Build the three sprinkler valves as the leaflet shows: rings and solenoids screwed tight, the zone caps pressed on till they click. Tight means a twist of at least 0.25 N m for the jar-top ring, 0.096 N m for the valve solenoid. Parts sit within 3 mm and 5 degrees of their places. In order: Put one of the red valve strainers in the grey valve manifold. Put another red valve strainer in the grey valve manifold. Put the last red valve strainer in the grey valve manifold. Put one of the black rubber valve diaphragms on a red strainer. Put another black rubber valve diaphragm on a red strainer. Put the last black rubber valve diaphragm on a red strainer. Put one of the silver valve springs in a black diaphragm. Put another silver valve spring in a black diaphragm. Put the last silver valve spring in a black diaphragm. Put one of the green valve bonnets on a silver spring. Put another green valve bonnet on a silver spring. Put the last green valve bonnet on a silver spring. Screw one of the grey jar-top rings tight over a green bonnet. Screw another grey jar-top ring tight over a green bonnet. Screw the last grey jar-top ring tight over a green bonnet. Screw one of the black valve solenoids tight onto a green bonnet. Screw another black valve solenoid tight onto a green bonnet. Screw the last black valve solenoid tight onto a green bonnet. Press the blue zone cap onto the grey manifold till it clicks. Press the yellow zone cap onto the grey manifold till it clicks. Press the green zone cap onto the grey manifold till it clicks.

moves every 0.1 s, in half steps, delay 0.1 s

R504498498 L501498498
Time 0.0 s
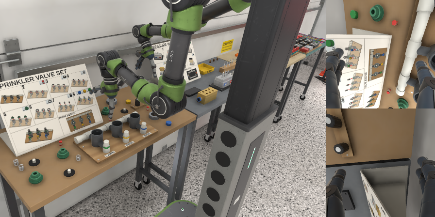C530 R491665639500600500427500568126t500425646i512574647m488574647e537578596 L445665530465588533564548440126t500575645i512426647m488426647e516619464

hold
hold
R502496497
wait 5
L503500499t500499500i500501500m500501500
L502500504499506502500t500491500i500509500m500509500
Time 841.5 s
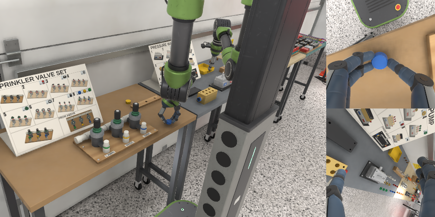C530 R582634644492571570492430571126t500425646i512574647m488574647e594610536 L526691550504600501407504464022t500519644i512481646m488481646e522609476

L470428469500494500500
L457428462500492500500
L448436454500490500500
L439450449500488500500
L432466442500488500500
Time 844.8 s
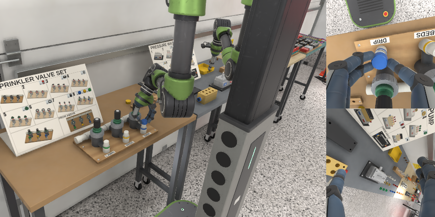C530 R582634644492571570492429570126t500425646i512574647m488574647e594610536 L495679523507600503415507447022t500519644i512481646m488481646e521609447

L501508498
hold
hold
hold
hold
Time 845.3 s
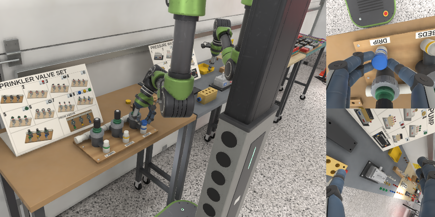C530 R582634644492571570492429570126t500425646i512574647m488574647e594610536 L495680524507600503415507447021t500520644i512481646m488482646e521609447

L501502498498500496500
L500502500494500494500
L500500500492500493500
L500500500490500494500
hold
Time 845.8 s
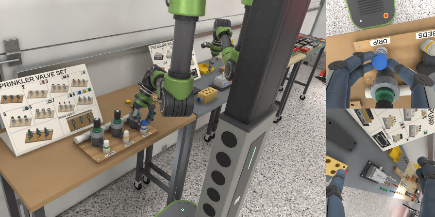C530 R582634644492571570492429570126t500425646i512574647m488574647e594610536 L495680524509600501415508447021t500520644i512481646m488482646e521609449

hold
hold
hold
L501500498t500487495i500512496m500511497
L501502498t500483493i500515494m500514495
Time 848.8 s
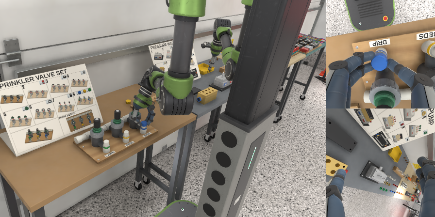C530 R582634644492571570492429570126t500425646i512574647m488574647e594610536 L495682524510599498416508447019t500518643i512482645m488483645e521609451

hold
Lt500475488i500520492
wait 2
L502510497
L502506497
L504502498
L504498498
L504496498
hold
L502496497
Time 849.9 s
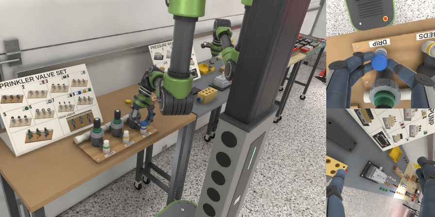C530 R582634644492571570492429570126t500425646i512574647m488574647e594610536 L495682524511599498416508447019t500518643i512482646m488482646e521609451

hold
hold
L502496497
L502494497
hold
L502492497
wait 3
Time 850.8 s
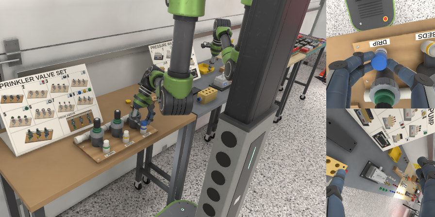C530 R582634644492571570492429570126t500425646i512574647m488574647e594610536 L495681524511599498416508447019t500518643i512482646m488482646e521609451

hold
hold
L502494497
L504490498
L502486497
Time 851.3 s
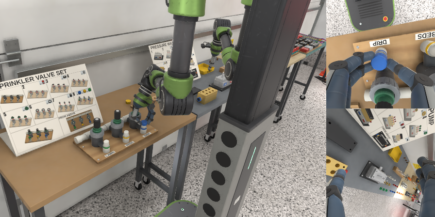C530 R582634644492571570492430571126t500425646i512574647m488574647e594610536 L495681524511599498416508447019t500518643i512482646m488482646e521609451

L501482498
L501482498
L501484498
hold
hold
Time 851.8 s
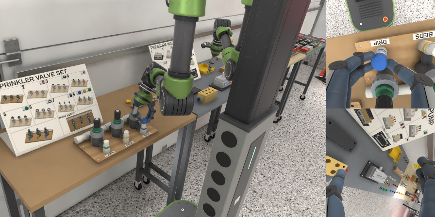C530 R582634644492571570492429570126t500425646i512574647m488574647e594610536 L495678524511599498416508447019t500518643i512482646m488482646e521609450

hold
hold
L500502500503500499500
L500504500504500500500
L499506497504500500500
L499506497504500500500
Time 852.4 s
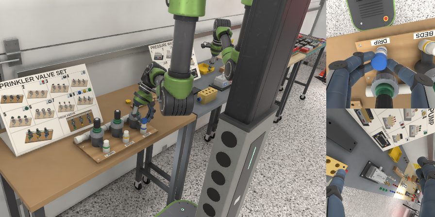C530 R582634644492571570492429571126t500425646i512574647m488574647e594610536 L495678524511599499416509447019t500518643i512482646m488482646e521609450

hold
hold
L501502498
hold
L501500498
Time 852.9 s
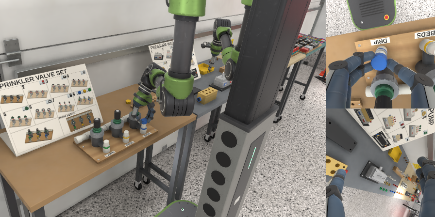C530 R582634644492571570492429570126t500425646i512574647m488574647e594610536 L495679524511599500416509447019t500518643i512482646m488482646e521609449

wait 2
L501500498
L502502497
L504506498
L502506497
L501506498t500476489m500522491
L501504498
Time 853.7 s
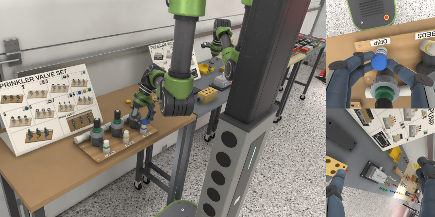C530 R582634644492571570492429570126t500425646i512574647m488574647e594610536 L495680524511599500416509447019t500518643i512482646m488482646e521609449

hold
hold
hold
L501502498
L501504498
L501506498
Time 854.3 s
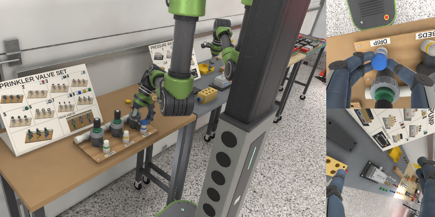C530 R582634644492571570492429570126t500425646i512574647m488574647e594610536 L495680524511599500416509447019t500518643i512482646m488482646e521609449

L501506498
hold
hold
hold
L500502500
hold
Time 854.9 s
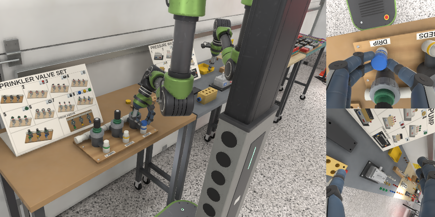C530 R582634644492571570492429570126t500425646i512574647m488574647e594610536 L495681524511599500416509447019t500518643i512482646m488482646e521609450

L500504500
L501504498
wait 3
L502504497
L502506497
L501508498
hold
hold
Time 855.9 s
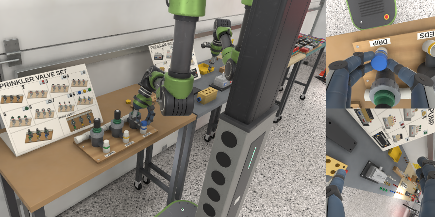C530 R582634644492571570492429570126t500425646i512574647m488574647e594610536 L495682524511599500416509447019t500518643i512482646m488483646e521609450

hold
L501508498
hold
L502510497
L501510498
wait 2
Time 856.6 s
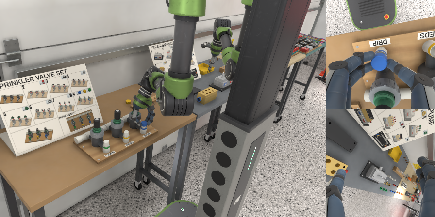C530 R582634644492571570492429570126t500425646i512574647m488574647e594610536 L495682524511599501416509447018t500518643i512482646m488483646e521609450

hold
L502512497
hold
L502514497
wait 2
L502512497
L501508498
L502502497
L502498497
L502494497
L502492497
hold
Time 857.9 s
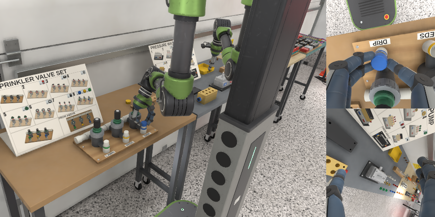C530 R582634644492571570492429571126t500425646i512574647m488574647e594610536 L495682524511599500416509447018t500518643i512482646m488483646e521609450

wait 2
Lt500481492i500516495m500516494
L501496498t500493497i500505498m500506498
Lt500501500i500499500m500499500
Lt500502500i500498500m500498500
Lt500503500i500497500m500497500
Lt500503500i500496500m500496500
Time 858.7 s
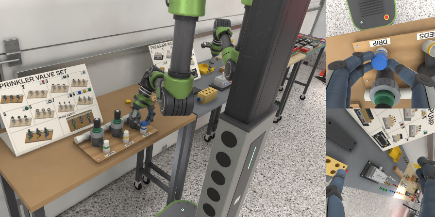C530 R582634644492571570492429570126t500425646i512574647m488574647e594610536 L495682524511599500416509447023t500520644i512480646m488480647e521609450

Lt500513501i500488500m500486500
L501500498m500488500
Lt500509501
hold
L501496498m500499500
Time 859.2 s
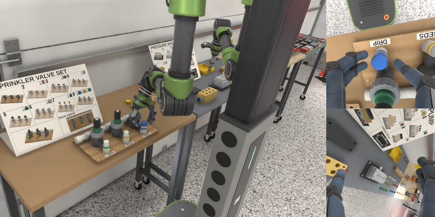C530 R582634644492571570492430571126t500425646i512574647m488574647e594610536 L495682524511599500416509447048t500533645i512468646m488468647e521609450

L501484498
L504470500
L510454506502502501500
L521446519502508501500
L538450543502516504500
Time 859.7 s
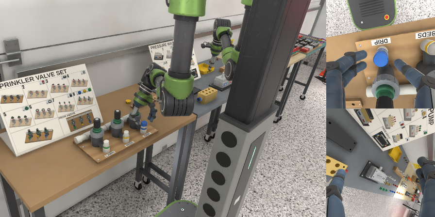C530 R582634644492571570492429570126t500425646i512574647m488574647e594610536 L495678524511599501415509447050t500534645i512467646m488467647e521609449

L554460566503524506500
L564470581504530509500
L557478590504532509500
L530484600503528506500
L500488608502524504500
